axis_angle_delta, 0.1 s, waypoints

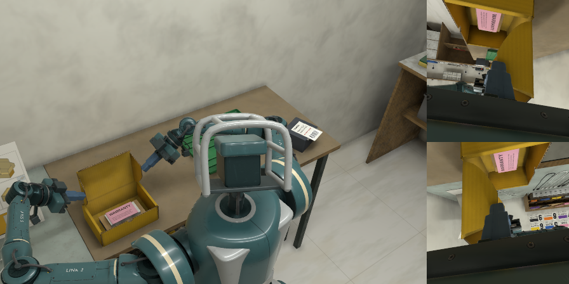R 498 -28 178, 9 82 -57, -100 7 -7, 0. L 516 210 175, -2 -82 -58, 100 -7 7, 0. Base. Camera -459 535 1274, 55 -51 -66, -64 -77 5

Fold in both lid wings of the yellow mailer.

right position: 0.4 2.5 -0.2; rotation: -0.36 -0.92 -0.16 0.4; gripper: 0.0
left position: 0.0 -2.4 0.1; rotation: -0.74 -0.02 -0.67 0.4
base: 0.0 0.1 0.0
